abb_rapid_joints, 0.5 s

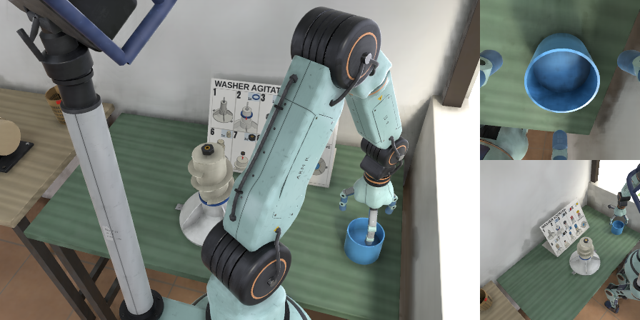R joints 32 23 125 9 25 71, 315 -209 122, 0 0 -100, -36 -93 0, 118, tips 0 -67 147, 58 33 147, -58 33 147. Torso joints 280. Base. Camera -386 -148 976, 67 26 -69, 30 -95 -7
MoveAbsJ [31.8,23.4,125.4,9.1,25.2,71.1], vmax, fine, tool0;
g_MoveTo 117.8;
Set_thumb [0.0,-66.9,146.8];
Set_index [57.7,33.5,146.6];
Set_middle [-58.1,33.4,146.7];
Set_torso [280.0];
Set_base [0.0,0.0,0.0];

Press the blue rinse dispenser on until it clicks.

MoveAbsJ [33.2,27.6,127.0,12.4,19.3,66.3], vmax, fine, tool0;
g_MoveTo 118.4;
Set_thumb [0.0,-66.3,146.4];
Set_index [58.2,33.0,146.5];
Set_middle [-58.2,33.8,147.0];
Set_base [0.1,0.0,0.0];
